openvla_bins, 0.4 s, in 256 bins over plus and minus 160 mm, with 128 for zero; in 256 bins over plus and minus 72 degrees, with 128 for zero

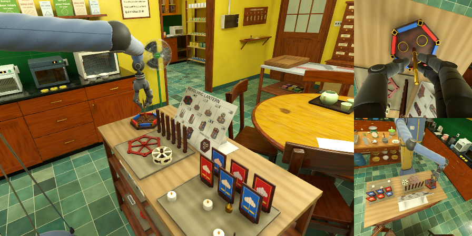R -222 -89 1387, 6 89 45, 73 -34 59, 16, tips 0 -20 177, 15 19 178, -15 18 178. Base. Camera 679, -5 -89 -45

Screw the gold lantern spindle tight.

132 126 132 123 60 94 27 128 128 128 128 128 128 128 128 128 128 128 128
